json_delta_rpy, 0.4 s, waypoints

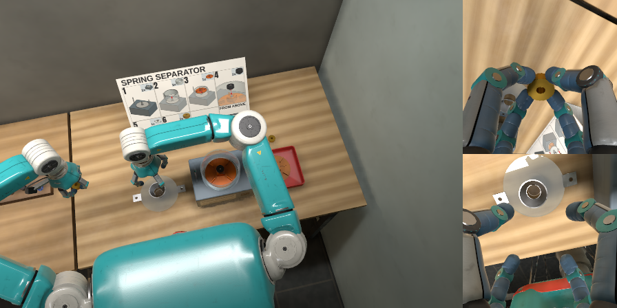R 364 49 191, 0 0 -100, -87 -49 0, 68, tips 0 -40 123, 41 0 123, 0 41 123, -40 0 123. L 374 274 200, 0 0 -100, 37 93 0, 20, tips 0 17 122, 15 0 122, 0 -17 122, -18 0 122. Base. Camera -77 -110 1246, 39 -8 -92, -21 -98 -1

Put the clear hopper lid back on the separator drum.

{"right": {"position": {"x": 1.3, "y": 13.1, "z": -140.3}, "rotation": {"roll": 0.2, "pitch": 0.3, "yaw": 15.2}, "thumb": {"thumb_x": 0.0, "thumb_y": -0.1, "thumb_z": 0.0}, "index": {"index_x": 0.2, "index_y": 0.0, "index_z": 0.0}, "middle": {"middle_x": 0.0, "middle_y": 0.5, "middle_z": 0.0}, "ring": {"ring_x": -0.5, "ring_y": 0.0, "ring_z": -0.1}}, "left": {"position": {"x": 0.1, "y": -0.3, "z": 0.1}, "grip": 0.04, "thumb": {"thumb_x": 0.0, "thumb_y": -16.4, "thumb_z": -9.1}, "index": {"index_x": -20.0, "index_y": -4.0, "index_z": -12.0}, "middle": {"middle_x": 2.0, "middle_y": 23.0, "middle_z": -14.0}, "ring": {"ring_x": 20.0, "ring_y": -5.0, "ring_z": -11.0}}, "base": {"forward": 0.1, "left": 0.0, "turn_left": 0.0}}
